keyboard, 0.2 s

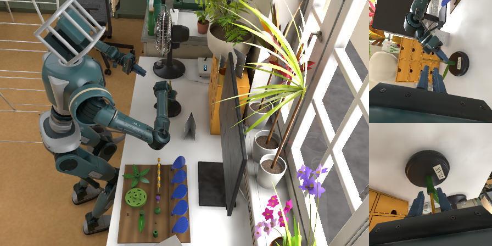R -16 1282 1445, 16 82 55, -96 0 28, 32. L -158 1166 1512, 84 24 -48, -21 97 12, 11. Base. Camera 2111, 4 71 70, 100 -6 0

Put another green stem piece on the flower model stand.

R> a4 r23 s16
